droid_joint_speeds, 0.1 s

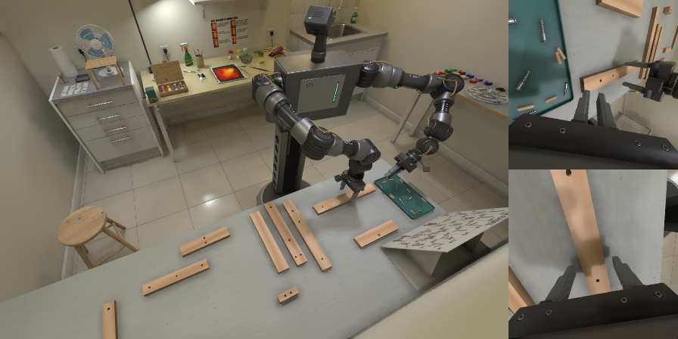R joints 82 -13 -108 77 -72 -4 81, 446 77 50, 0 0 -100, -99 -16 0, 68. L joints 81 68 -111 110 -34 18 -56, 431 299 104, 5 -67 -74, -14 -74 66, 14. Torso joints 785. Base. Camera 1021 -526 975, -67 15 -73, 24 97 -2

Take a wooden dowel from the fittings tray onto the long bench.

[0.05, 0.01, 0.04, 0.05, -0.04, 0.02, 0.03, 0.38, 0.49, -0.53, -0.31, -0.58, -0.94, 0.11, 0.22, 0.87, -0.017, 0.000, 0.000, 0.00]
